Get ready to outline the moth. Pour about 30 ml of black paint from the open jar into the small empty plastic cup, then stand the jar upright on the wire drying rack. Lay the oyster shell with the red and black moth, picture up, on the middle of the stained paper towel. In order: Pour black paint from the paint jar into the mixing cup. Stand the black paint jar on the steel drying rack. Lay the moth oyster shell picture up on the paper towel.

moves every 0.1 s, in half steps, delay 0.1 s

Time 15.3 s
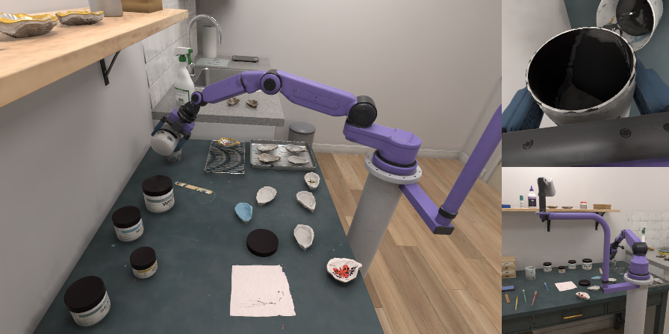C533 R425631489438578497578562496088e521563473

hold
R500500500508500497500
R499500498518500495500
R499500496524500493500
R501500497527500494500
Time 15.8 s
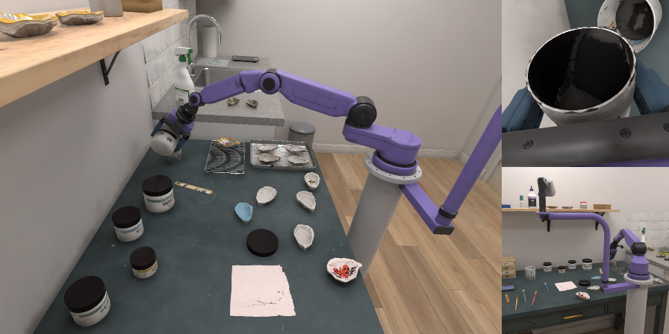C533 R425631489440580504580560502088e520562471

R499498498529500493500
R499496498529500493500
R499496498523500495500
R500494500517500496500
R500496500511500498500
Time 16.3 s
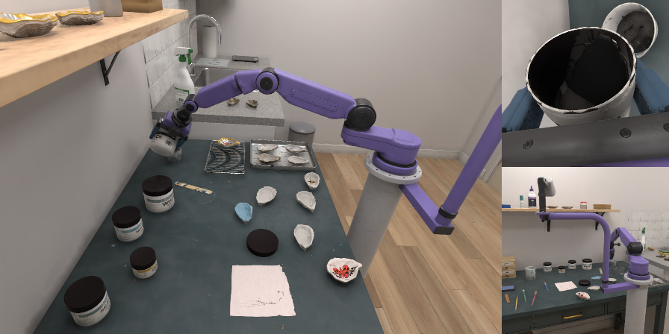C533 R424630489444580524583553516088e517559462

hold
hold
hold
hold
hold
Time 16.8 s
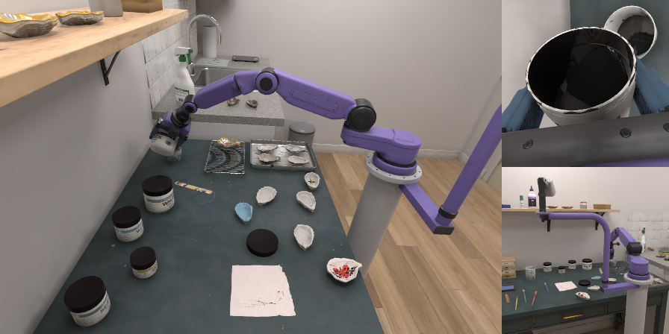C533 R424630489445579526583552517088e517559461

hold
hold
hold
hold
hold
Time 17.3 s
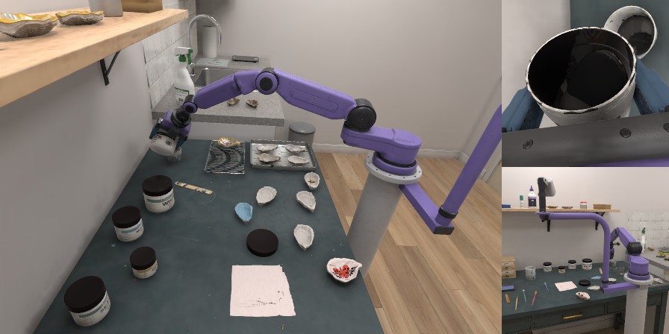C533 R424630489445579526583552517088e517559461

R506496501503500498500
R512494504508500497500
R521490506517500496500
R532486508524500493500
R540482507531500492500
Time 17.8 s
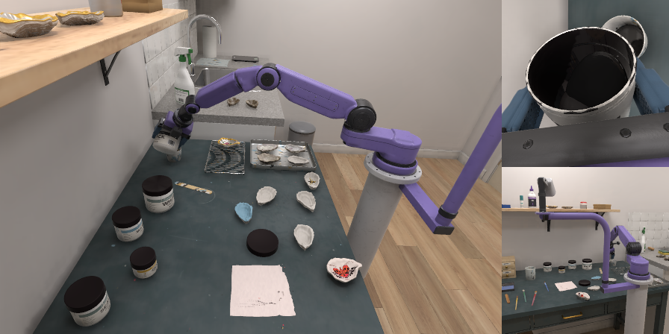C533 R428628490447578533585548522088e517555459

R549482508535500491500
R557484510535500491500
R567488513535500491500e517462486
R574490513537500490500e518466491
R581492513538500492500
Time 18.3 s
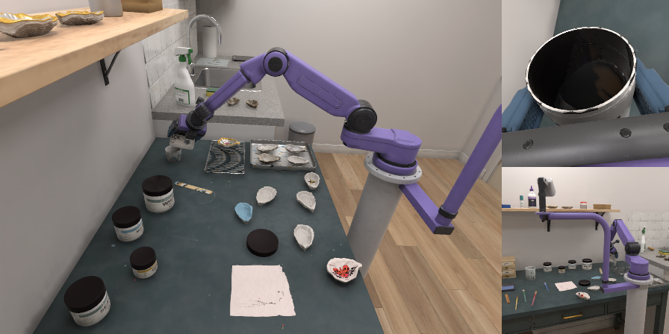C533 R444625492453567557588531536088e521543453

R583494512538500492500
R583494512537500490500
R582498511535502491500
R577502511532502493500
R568514508526500492500
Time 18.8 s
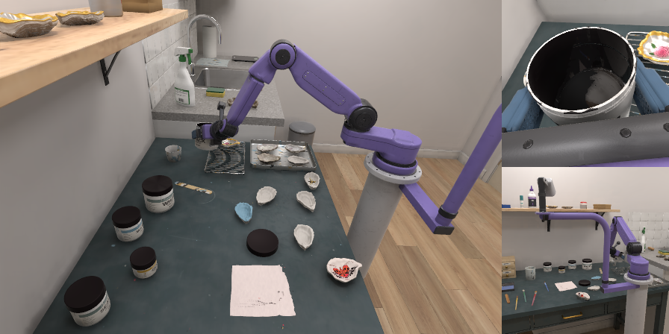C533 R466623495457548577589511543088e524537450

R558526507520500494500
R545540506514500496500
R537546505508502497500
R527544501504502499500
R518538502
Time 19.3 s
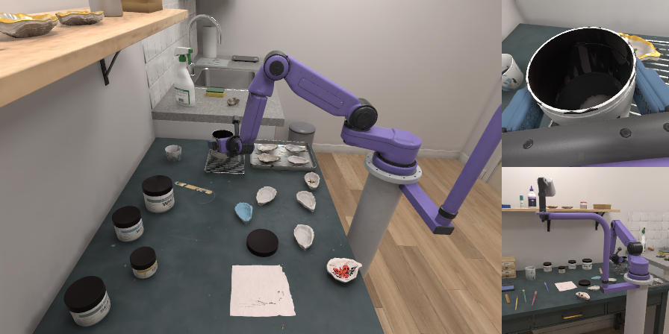C533 R479633497459538583590501544088e520545449

R511528502502500499500
R504518499
R500512500
R500506500
R500502500
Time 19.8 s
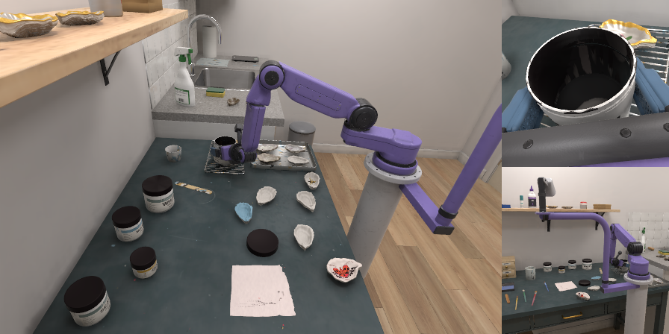C533 R481639497459537583590500544088e518551449

R500502500
hold
hold
hold
hold
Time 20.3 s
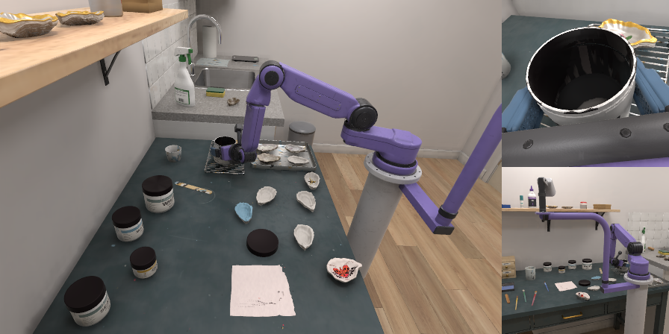C533 R481639497459537583590500544088e518551449

hold
R500502500500500500514
hold
hold
hold
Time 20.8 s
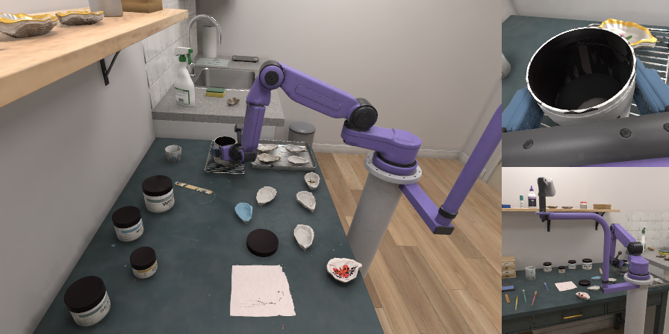C533 R481639497459537583590500544088e518551449

hold
hold
hold
R502496496
R505492489
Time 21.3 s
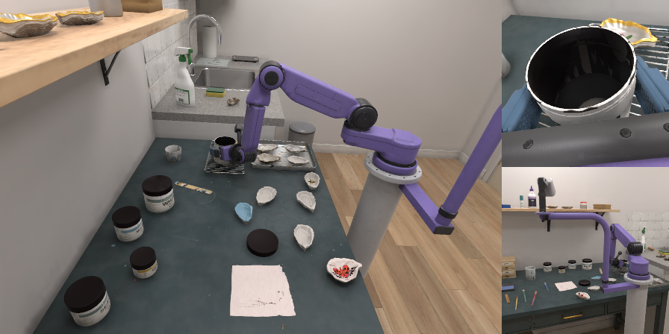C533 R481639497459537583590500544094e518551449

R508484480
R513474472
R518464466
R520456461
R520448458
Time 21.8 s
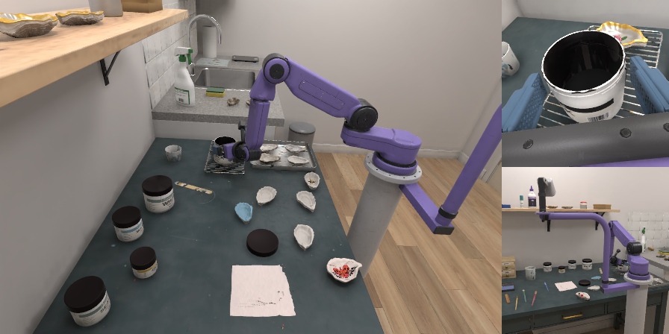C533 R485632490459538583590500544094e520545444

R520446461
R516456470
R510472479
R506486491
R501496497
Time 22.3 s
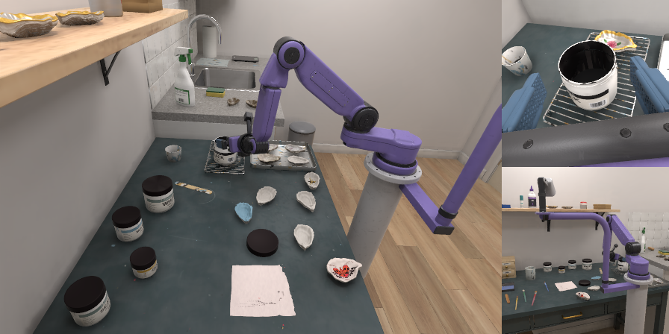C533 R489621482459538583590500544094e526534436

hold
hold
R506500491498502501500
R517500479494506502500
R532502462489510502500
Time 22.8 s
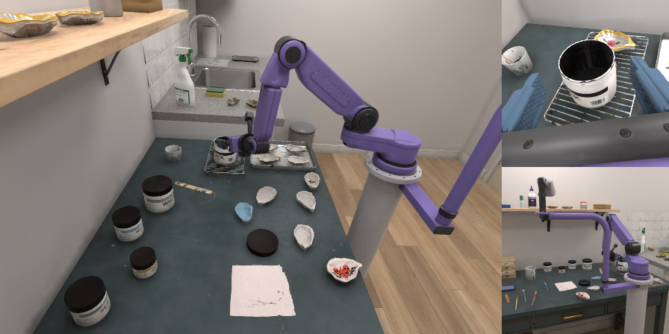C533 R490621480460538583590501543094e526533435

R546504446486514504500
R558504425480520506500
R570506413474524505500
R573508408473528506500
R576510409470532505500
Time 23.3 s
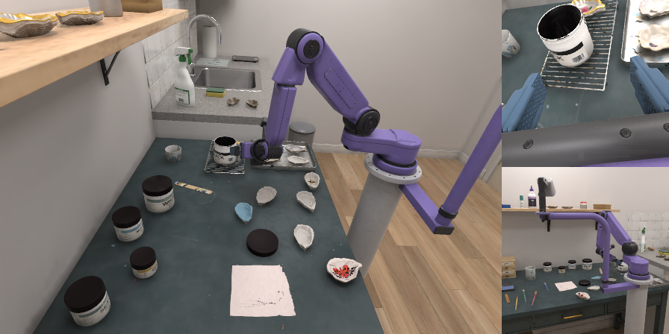C533 R505622461472552581596512526094e532527421

R577512406466534506500
R577512403462536508500
R578512400462538508500
R577512399462538508500
R577512399461538509500
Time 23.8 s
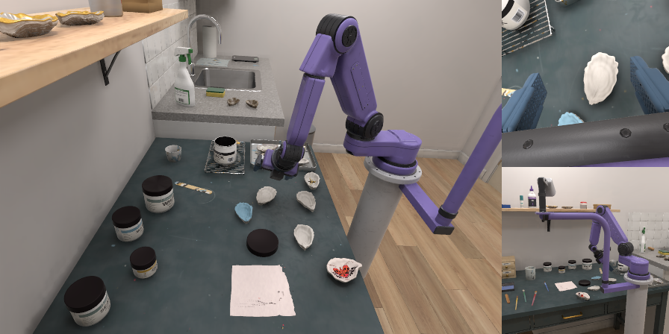C533 R526625435491575566597522488094e545518408

R577512399461538509500
R576512397462538508500
R573512396461538507500
R573510396459538508500
R571510398461536509500e549486494
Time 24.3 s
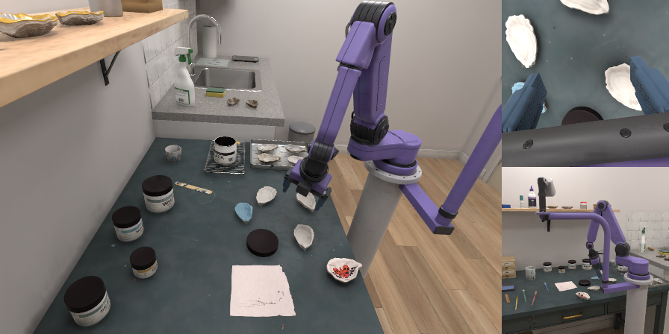C533 R547628407502593536583518448094e560511401

R569512401465532509500e542494494
R565516409468530507500e534502487
R561520414473526503500e528510474
R555524420478520503500e526516466
R547526433482514502500e523520466
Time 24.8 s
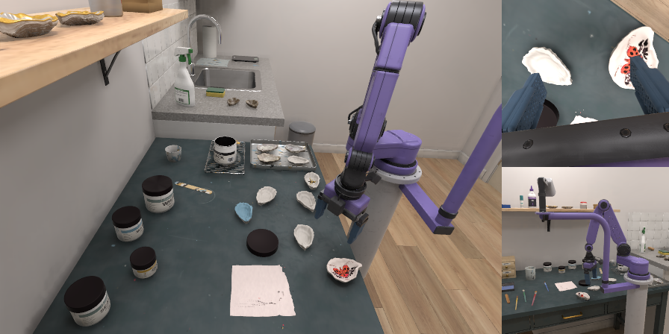C533 R565632381501600508565506424094e571510397

R537524447488510501500e519520471
R524516465493506500500e514516481
R514510478496504501500e509510489
R507506488
hold
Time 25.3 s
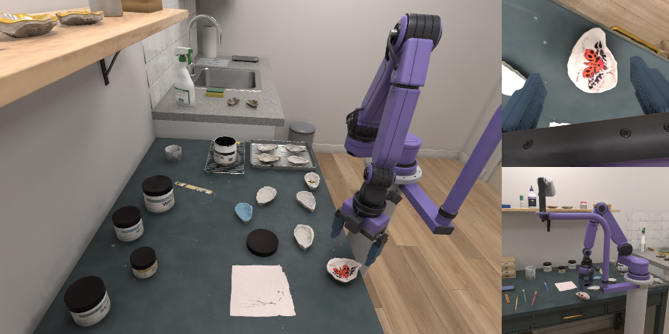C533 R572637371500600501559500419094e576515389

hold
hold
R496508498500498500500
R494518494500494500500
R491532489500490500500e488530479
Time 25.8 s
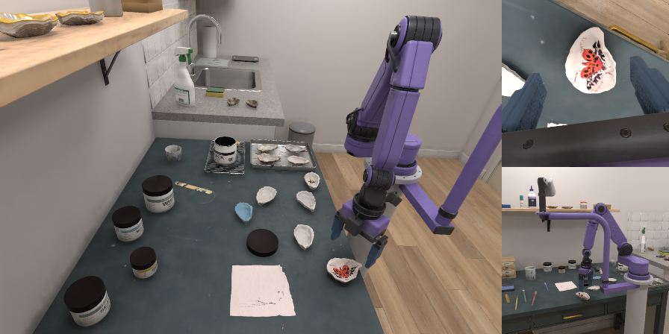C533 R572638370500600500560500420094e576516388

R486544486500488500500e484540472
R487546487500488500500
R492544491500492500500
R497540495
R499534498
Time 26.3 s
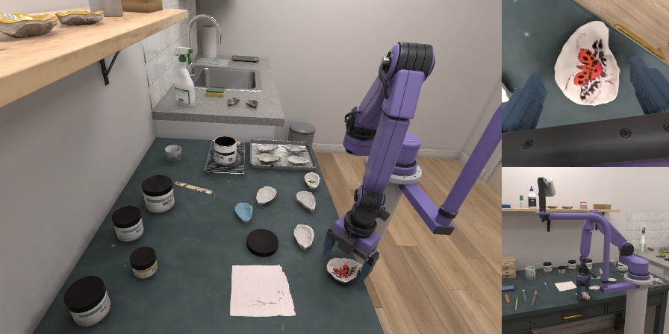C533 R569650367500600501567500425094e572525380

R500524500e498522494
R500514500e501514504
R500506500
hold
hold
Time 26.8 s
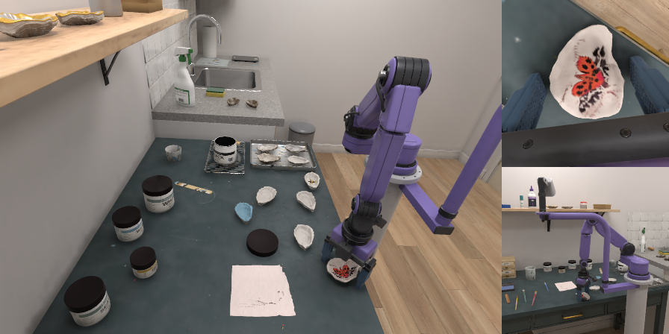C533 R569654367500600501567500425094e571531377

R500500500500500500474
hold
hold
hold
hold
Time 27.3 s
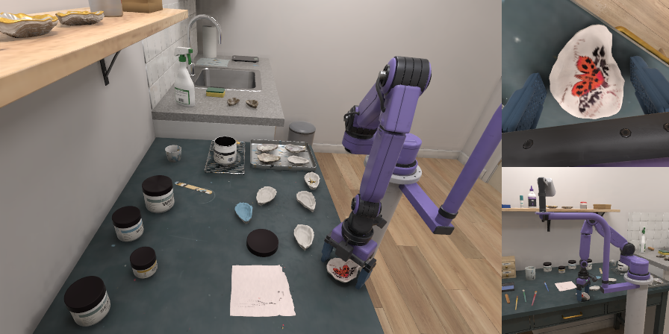C533 R569654367500600501567500425094e571531377

hold
hold
hold
R500500500500500500492
R500494500
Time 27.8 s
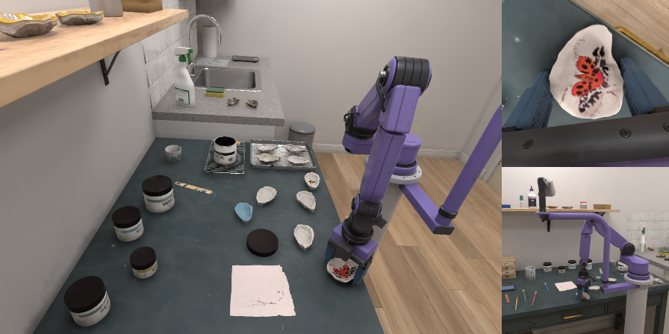C533 R569654367500600501567500425074e571531377

R500484500
R500470500
R501462502
R500468500
R500478500
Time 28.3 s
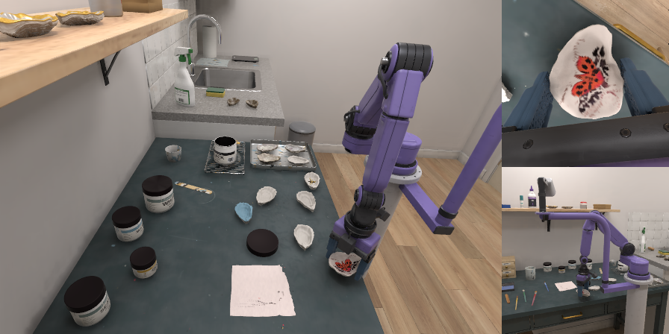C533 R569648367500600500567500425074e572526381

hold
hold
R500500500
hold
R497498499
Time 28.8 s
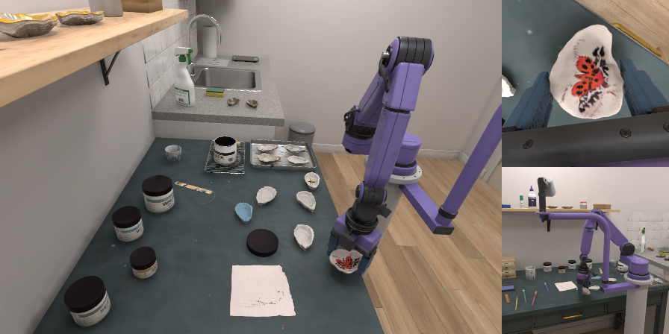C533 R569646367500600501567500425074e573524383

R488496496
R474496493
R452494489
R431492483
R412494479
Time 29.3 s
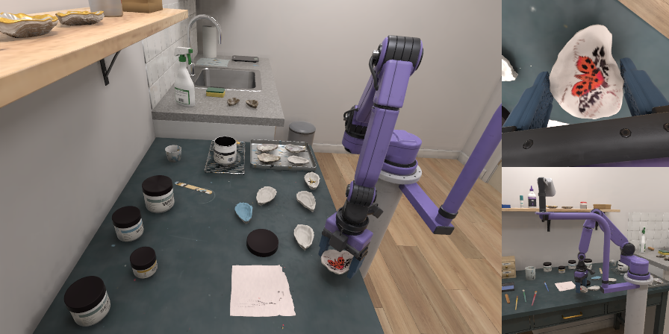C533 R561645365500600501567500425074e569524385

R399496478498500501500
R394498477
R392500475
R395502476
R404504478
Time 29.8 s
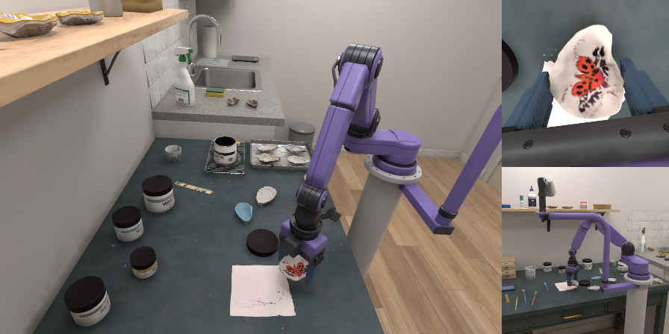C533 R533644359501600500567500425074e554529388

R417506480
R431510483
R453510488
R474506493
R489502498
